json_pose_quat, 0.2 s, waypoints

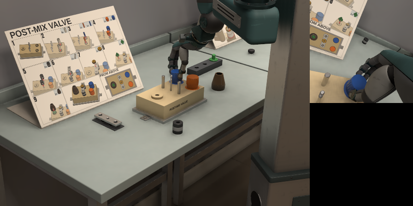R 431 196 91, -3 19 -98, 98 18 0, 33, tips 15 23 124, 22 71 126, 3 71 125. Base. Camera -1076 645 731, 87 -22 -43, -24 -97 1
{"arm": {"position": [0.431, 0.196, 0.091], "rotation": [0.073, -0.637, -0.765, -0.061], "gripper": 0.033, "thumb": [0.015, 0.023, 0.124], "index": [0.022, 0.071, 0.126], "middle": [0.003, 0.071, 0.125]}, "base": [0.000, 0.000, 0.000]}

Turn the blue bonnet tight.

{"arm": {"position": [0.431, 0.197, 0.091], "rotation": [0.018, -0.563, -0.826, -0.017], "gripper": 0.038, "thumb": [0.014, 0.021, 0.124], "index": [0.023, 0.073, 0.125], "middle": [0.004, 0.074, 0.124]}}
